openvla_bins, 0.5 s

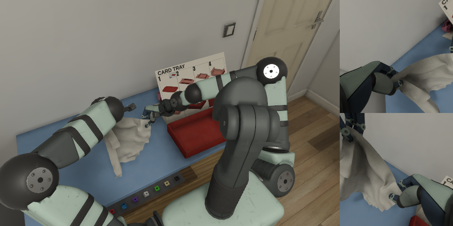R -93 48 897, -36 81 46, -58 -58 57, 0, tips 14 36 103, 18 48 105, 4 48 105, -11 42 103. L -225 48 793, 4 66 75, 66 55 -52, 0, tips 14 -37 102, 18 -48 104, 3 -47 104, -10 -45 102. Base. Camera 911, 0 -71 -71

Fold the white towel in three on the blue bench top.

148 110 114 164 164 92 0 128 128 128 128 128 128 128 128 128 128 128 128 134 140 139 121 159 170 0 128 128 128 128 128 128 128 128 128 128 128 128 128 128 128
